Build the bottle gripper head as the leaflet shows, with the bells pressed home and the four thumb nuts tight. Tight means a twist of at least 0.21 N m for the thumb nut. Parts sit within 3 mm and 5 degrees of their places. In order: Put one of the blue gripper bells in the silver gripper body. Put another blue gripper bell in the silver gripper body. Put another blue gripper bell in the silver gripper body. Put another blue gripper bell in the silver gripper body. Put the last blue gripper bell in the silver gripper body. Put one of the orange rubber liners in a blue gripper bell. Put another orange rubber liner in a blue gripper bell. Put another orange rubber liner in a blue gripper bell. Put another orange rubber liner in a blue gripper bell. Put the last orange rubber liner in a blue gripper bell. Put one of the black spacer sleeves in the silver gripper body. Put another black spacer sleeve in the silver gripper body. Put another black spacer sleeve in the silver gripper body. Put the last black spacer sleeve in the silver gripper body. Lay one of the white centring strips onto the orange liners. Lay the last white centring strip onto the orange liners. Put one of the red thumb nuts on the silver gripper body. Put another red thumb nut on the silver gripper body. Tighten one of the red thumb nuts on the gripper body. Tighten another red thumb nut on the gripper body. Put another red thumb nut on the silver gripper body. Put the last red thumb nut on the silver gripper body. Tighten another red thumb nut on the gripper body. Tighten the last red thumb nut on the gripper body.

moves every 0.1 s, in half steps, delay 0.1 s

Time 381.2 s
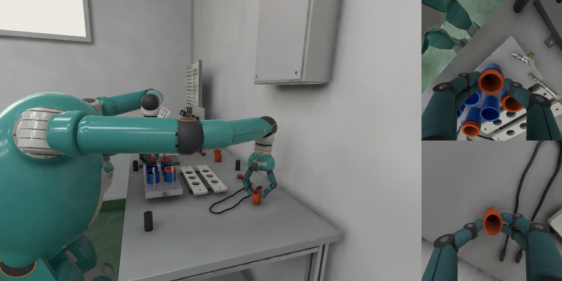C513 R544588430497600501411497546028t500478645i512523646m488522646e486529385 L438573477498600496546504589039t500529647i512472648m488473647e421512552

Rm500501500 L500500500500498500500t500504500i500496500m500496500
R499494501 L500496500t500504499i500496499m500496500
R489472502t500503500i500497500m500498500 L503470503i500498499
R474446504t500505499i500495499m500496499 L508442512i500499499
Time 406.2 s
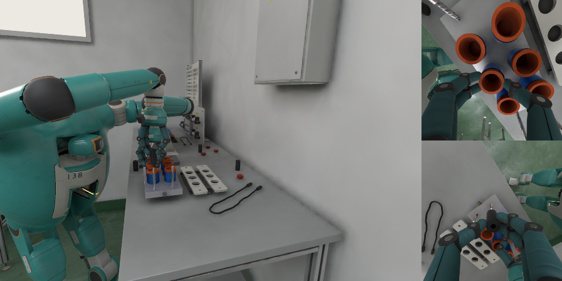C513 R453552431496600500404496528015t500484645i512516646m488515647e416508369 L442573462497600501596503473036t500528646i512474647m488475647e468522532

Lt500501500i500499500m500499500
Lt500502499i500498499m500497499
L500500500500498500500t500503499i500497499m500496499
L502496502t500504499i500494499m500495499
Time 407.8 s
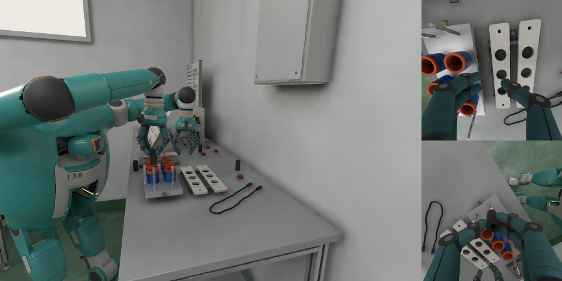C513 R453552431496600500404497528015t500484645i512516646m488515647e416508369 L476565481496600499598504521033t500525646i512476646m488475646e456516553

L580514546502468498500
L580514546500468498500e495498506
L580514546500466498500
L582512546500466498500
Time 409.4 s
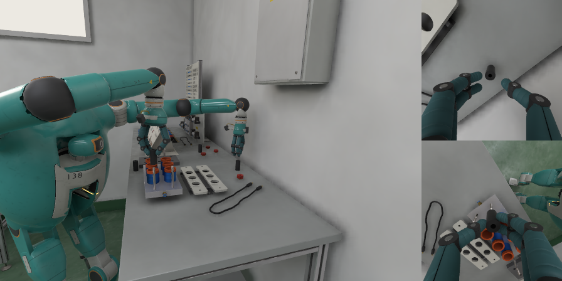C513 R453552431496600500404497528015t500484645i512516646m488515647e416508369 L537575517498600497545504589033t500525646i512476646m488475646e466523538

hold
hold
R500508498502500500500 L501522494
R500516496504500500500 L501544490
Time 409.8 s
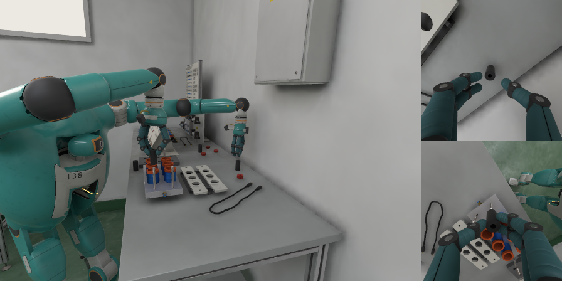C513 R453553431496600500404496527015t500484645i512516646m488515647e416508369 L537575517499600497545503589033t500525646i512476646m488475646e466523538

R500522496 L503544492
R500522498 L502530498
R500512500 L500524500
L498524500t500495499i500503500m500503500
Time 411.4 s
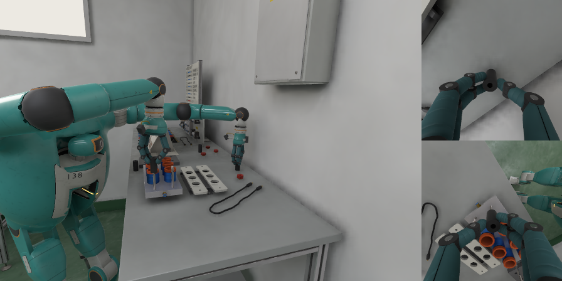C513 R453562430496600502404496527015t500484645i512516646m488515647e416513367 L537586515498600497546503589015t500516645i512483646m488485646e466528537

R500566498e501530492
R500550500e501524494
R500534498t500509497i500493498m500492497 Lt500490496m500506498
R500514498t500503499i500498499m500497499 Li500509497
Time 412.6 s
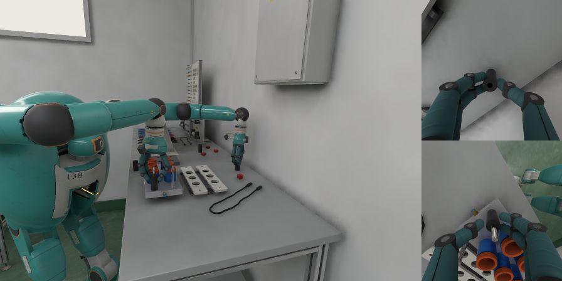C513 R453575430496600502404496528026t500478645i512521647m488521647e417521366 L537586515498600497547503588015t500516645i512483646m488485646e466529537

R487428489500526500500t500501500 L476444472500548500500
R474432478500556500500t500506499i500495499m500494499 L460450456500578502500
R465460469500578500500t500502500i500498500m500499500e472466459 L453458447500592502500
R459492464500592500500t500506498i500495499m500495499e466478451 L453460445500596502500t500488495m500508497
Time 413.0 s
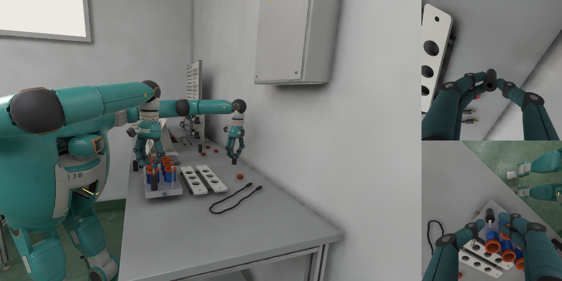C513 R449561427497600503417496555021t500481645i512519646m488518646e414514362 L531575508497600498581503559015t500516645i512483647m488485646e465524540

R455516462500598500500t500499501i500500501m500501501e465492447 L453464445500598502500i500511496
R455526462500598502500e465498449 L453472447500598502500
R455526462500598502500 L451474445500598502500
R455526464500598500500i500501500m500501500 L451476445500596502500
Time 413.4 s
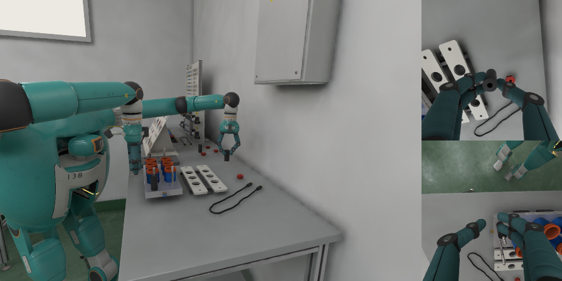C513 R439565417501600504485497599020t500481646i512518647m488518647e405510348 L519567494497600501598503478015t500515645i512483646m488485646e464520541

R455528464500600500500 L451480445500596502500
R455530462500600502500 L451480445500598502500
R457528462500600502500e461494464 L453480445500598502500
R455528462500600502500e461492468 L453480445500598502500
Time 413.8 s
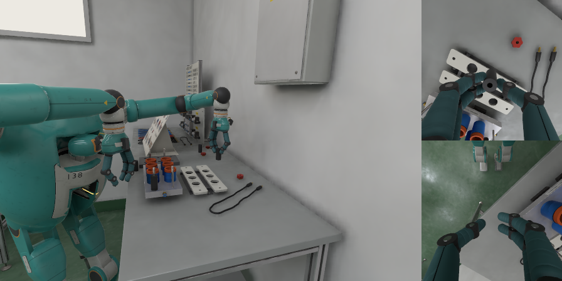C513 R430571410503600502549497587021t500481646i512518647m488518647e399511341 L509563484498600503565503424015t500515645i512483646m488485646e465519540

R457526464500596502500e463496470 L451480447500598502500
R461526466500590502500e466500473 L451482445500598502500
R472518477500564500500 L451480445500598502500e508488477
R487508491500528500500 L451480447500598502500e506476474
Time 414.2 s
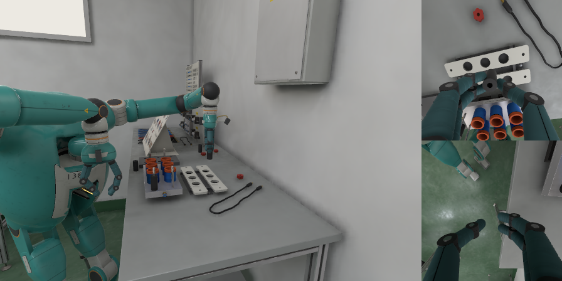C513 R421577402503600500594497533021t500481646i512519647m488518647e389510334 L497559470501600503486504401015t500515645i512483646m488485646e467518534

L453478447500598500500e507478472
L451482447500598502500e509488467
R502500500 L451482447500596502500e505476468
L451478445500598500500
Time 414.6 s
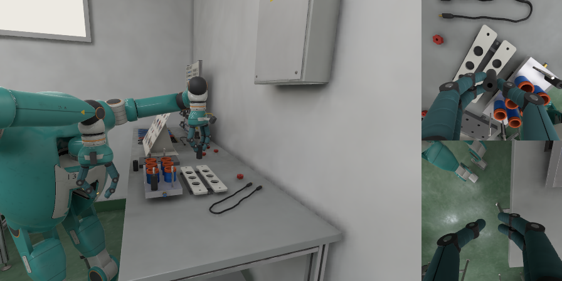C513 R420577401503600500595497530021t500481646i512519647m488518647e389509334 L487554458503600502422503438015t500515645i512483646m488485646e468513528

L453480447500598500500
L453482447500596502500e506482460
L451482445500598502500e504476458
L451482447500598500500e504486452
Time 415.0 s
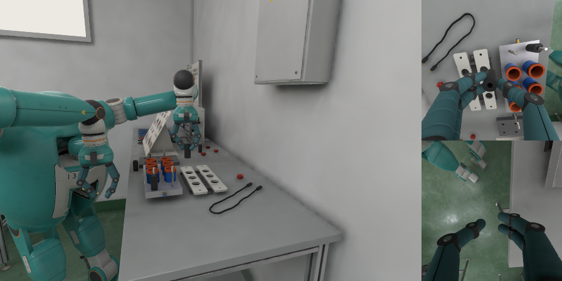C513 R421577401503600500595497530021t500481646i512519647m488518647e389510334 L477550448504600500400504498015t500515645i512483646m488485646e470510521

L454496452500590500500
L462512456500578500500
L474522472500552502500
L489510489500524502500
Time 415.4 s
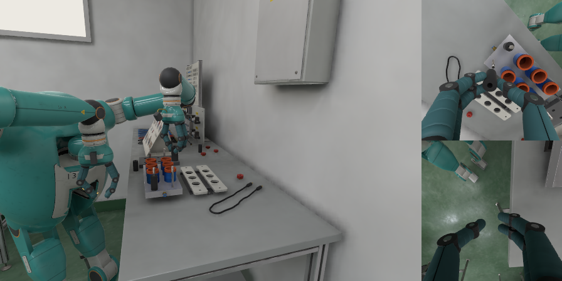C513 R420577401503600500595497530021t500481646i512519647m488518647e389510334 L468551437503600498420503560015t500515645i512483646m488485646e471511510

hold
hold
hold
L498506500
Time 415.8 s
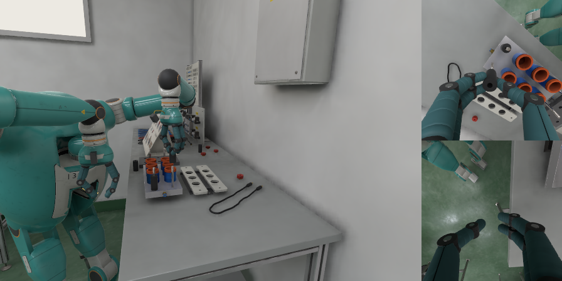C513 R420577401503600500595497530021t500481646i512519647m488518647e389509334 L467551437502600498422503562015t500515645i512483646m488485646e471511510

L496514498
L496520500
L498522500
hold
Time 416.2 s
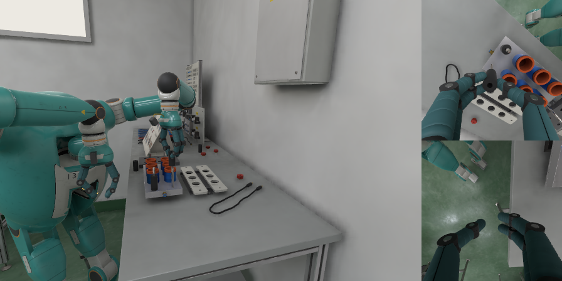C513 R420577401503600500595497530021t500481646i512519647m488518647e389510334 L467555437502600498422503562015t500515645i512483646m488485646e472513510

L500504500
hold
hold
L500530500
L500562500
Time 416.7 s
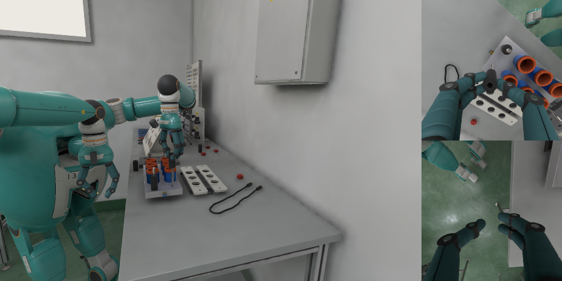C513 R420577401503600500595497530021t500481646i512519647m488518647e389510334 L467556437502600498422503562015t500515645i512483646m488485646e472514510

L500574500
L498566500t500490497i500510497m500506498
L498550500t500491497i500509497m500505498
L498534500t500494498i500506498m500504499
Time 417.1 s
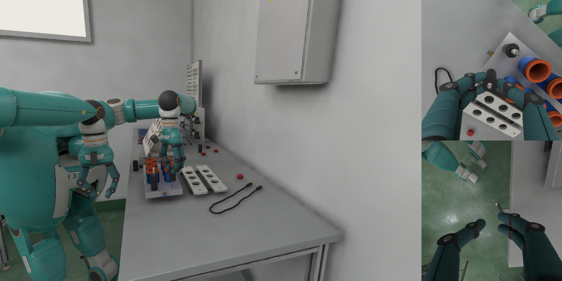C513 R421577401503600500595497530021t500481646i512519647m488518647e389510334 L467571437502600498422503562015t500515645i512483647m488485646e473522512

L498516500t500498499i500502499m500502499
L498504500500502500500t500501500i500499500m500499500
Lt500502500i500498500m500498500
Lt500503500i500497500m500497500
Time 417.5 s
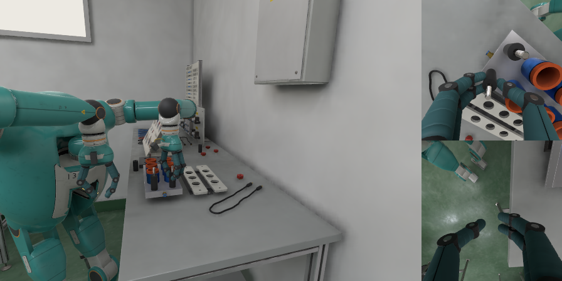C513 R421577401503600500595497530021t500481646i512519647m488518647e389509334 L467574437502600498422503562017t500516645i512481647m488484646e473523512

Lt500504500i500496500m500497500
hold
L500500500i500499500
R500498496500494500500t500496500i500504500m500504500 L500494500t500502500m500498500
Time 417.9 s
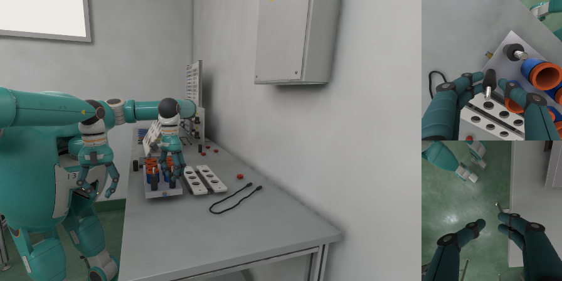C513 R420577401503600500595497530021t500481646i512519647m488518647e389510334 L467575437502600498422503563024t500520645i512478647m488480647e473523512

R500488474500464500500t500490500i500509500m500510500 L500466500500494500500t500502500
R500476452500430500500i500509500m500509500 L498436500500482498500t500504500i500498500m500496500
R500470440500410500500 L488428503500452498500t500504500e496452498
R500468436500404500500 L481438506500422500500e494452499
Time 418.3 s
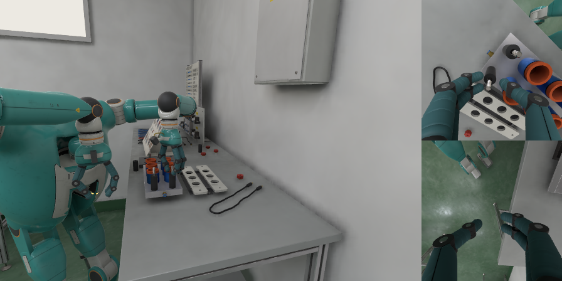C513 R421574396503600501584497555036t500473646i512525647m488526647e384509330 L467567437503600498419504558028t500523645i512477647m488478647e473520511

R500468436500402502500 L479454508500408500500e494462499
R502468436500400502500 L477470508498404500500e494470499
R502470436500402502500 L477488508500402502500e496480500
R502468438500402500500 L477492508500402500500e496480498
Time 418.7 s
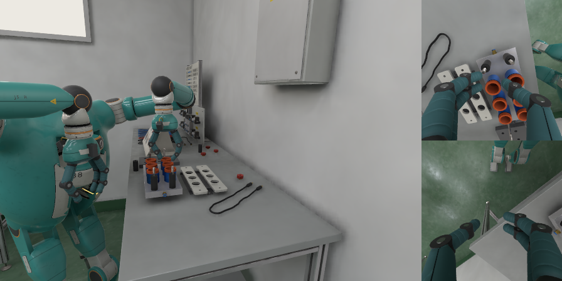C513 R421567382501600503525497597040t500471646i512528647m488528647e371509324 L462557438504600500400504497033t500526645i512476647m488476647e471511511

R501470442498406500500 L477496508500402500500e496482500
R501476450498420500500 L479502508500402500500e498488502
R501484470498452500500 L479500508498402500500e496484504
L479502508500404500500e496484504
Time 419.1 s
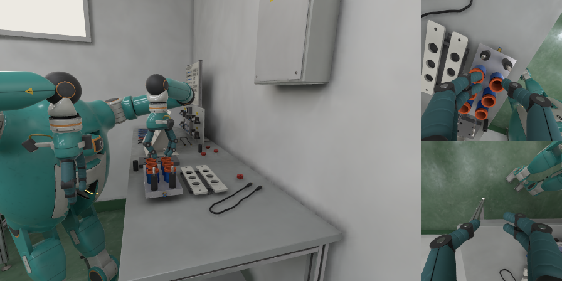C513 R421561369499600503458497591040t500471646i512528647m488528647e364509322 L457556440503600503429504430033t500526645i512476647m488476647e471507511

L477500508500404500500e496484504
L477502508500402500500e495484506
L477502508500402500500e495482510
L479502508498404500500e493482509
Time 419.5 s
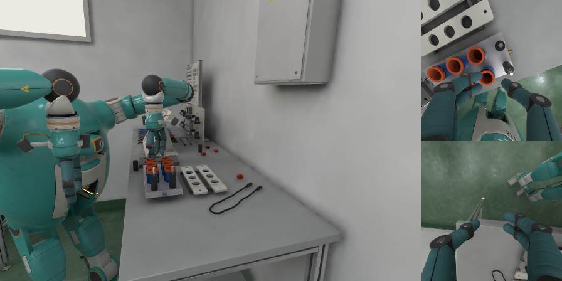C513 R421560368498600502452498588040t500471646i512528647m488528647e363509321 L452556442500600504495504400033t500526645i512476647m488476647e469504512

L479502510500402500500e493482509
L477500510500402502500e493484509
L477500508500404502500e493482511
L479502508500402500500e491480509
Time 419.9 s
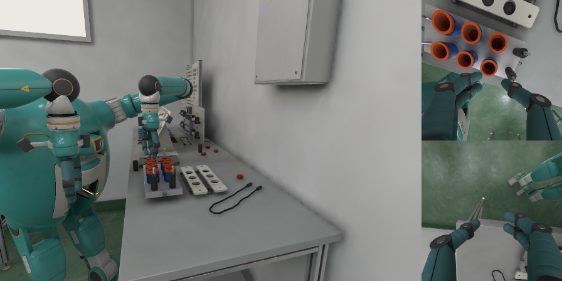C513 R421560368498600502452498588040t500471646i512528647m488528647e363509322 L447557444497600503564504423033t500526645i512476647m488476647e468500514

L477502508500402500500e491480511
L477500508498402500500e489478513
L479502510500402500500e491480515
L479502508500410502500e491484509
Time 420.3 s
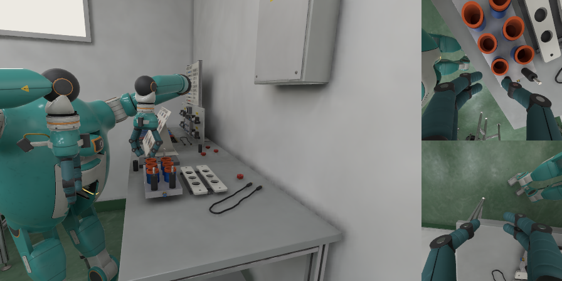C513 R421560368498600502452498588040t500471646i512528647m488528647e363509322 L441557446496600500600504496033t500526645i512476647m488476647e465494517

L488502505500444502500e494490503
L496500502500480500500
hold
hold
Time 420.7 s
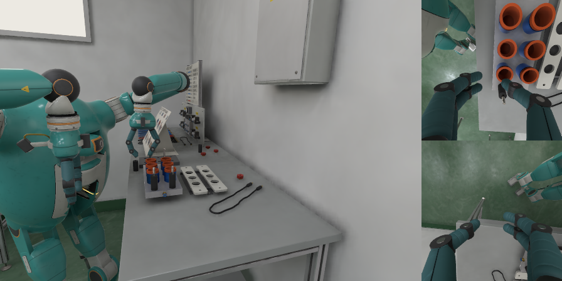C513 R421560368498600502452498588040t500471646i512528647m488528647e363509322 L439557447496600499595504530033t500526645i512476647m488476647e464492518

B500500501
B498501507
B495502519
B492503533
B489504545
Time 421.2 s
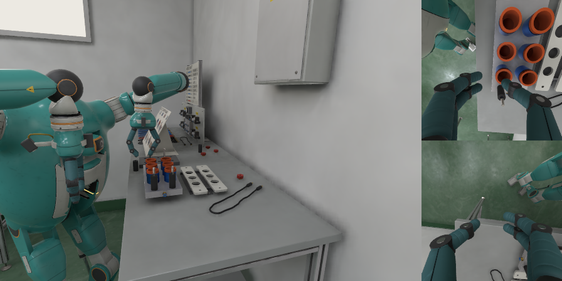C513 R423560370498600502450498587040t500471646i512528647m488528647e366509323 L439557449496600499595504532033t500526645i512476647m488476647e462492521

B487505556
B485506564
B483506569
B482506573
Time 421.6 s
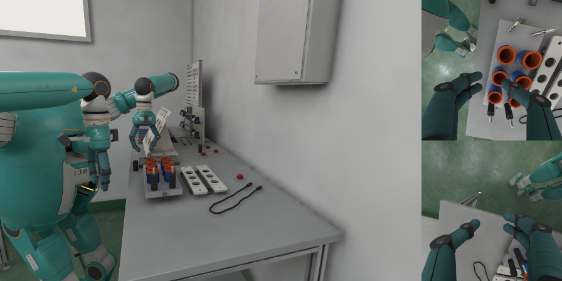C513 R432560387498600501437498577040t500471646i512528647m488528647e384509330 L434557467496600498588504547033t500526645i512476647m488476647e446492542

B482506573
B483506571
B484506567
B485505560
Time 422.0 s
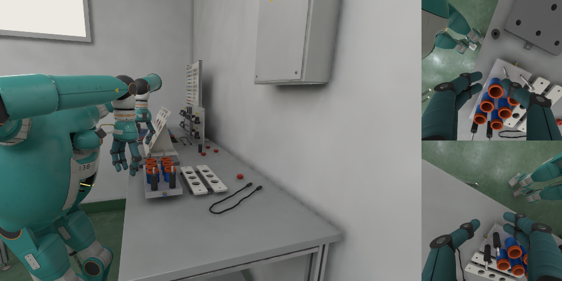C513 R440560414498600501419498559040t500471646i512528647m488528647e409509349 L422557493497600497574504568033t500526645i512476647m488476647e411492570

B488504550
B491504539
B494503526
B497501512
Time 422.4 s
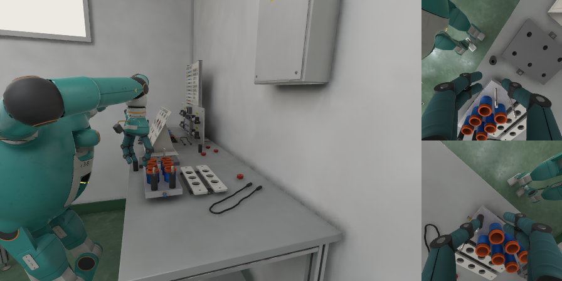C513 R441560430498600500412498547040t500471646i512528647m488528647e419509360 L412557505498600497563504577033t500526645i512476647m488476647e393492579

hold
hold
L500520497 B500500500
L500542497
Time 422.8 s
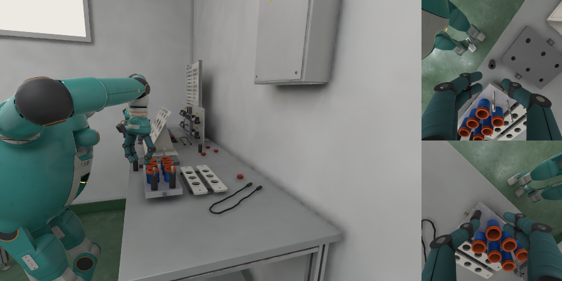C513 R441560431498600500411498546040t500471646i512528647m488528647e419509360 L412557506498600497562504578033t500526645i512476647m488476647e393492580

L498558496
L499566494
L501558493
L499544494
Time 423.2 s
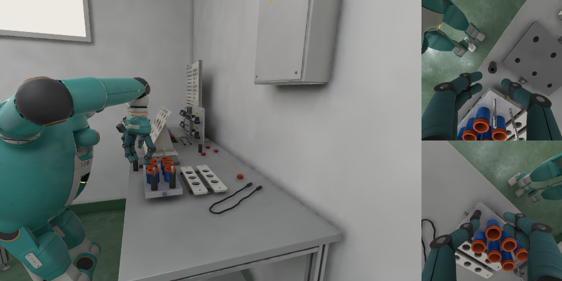C513 R441560431498600500411498546040t500471646i512528647m488528647e419509361 L412571505497600497562504578033t500526645i512476647m488476647e398499578

L498522499
hold
L500500500
hold
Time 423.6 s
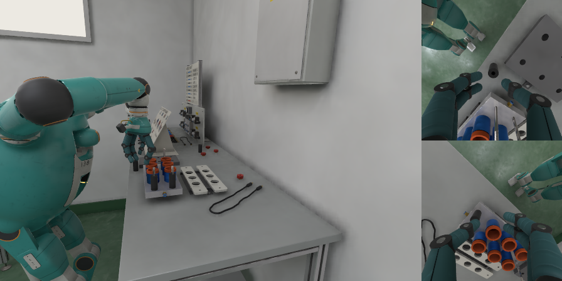C513 R441560431498600500411498546040t500471646i512528647m488528647e419509361 L411575505498600497562504578033t500526645i512476647m488476647e399501578

L500504500502500501500
L501524506
L501544508
L499542504
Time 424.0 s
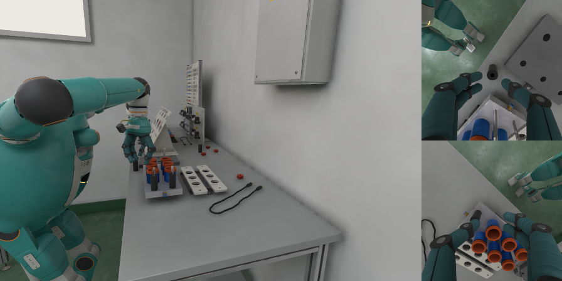C513 R441560431498600500411498546040t500471646i512528647m488528647e419509361 L412579506497600498562504578033t500526645i512476647m488476647e399502578

L499530502e507510495
L500524500
L500522500t500496500i500505500m500504500
L500514500t500488500i500512500m500512500
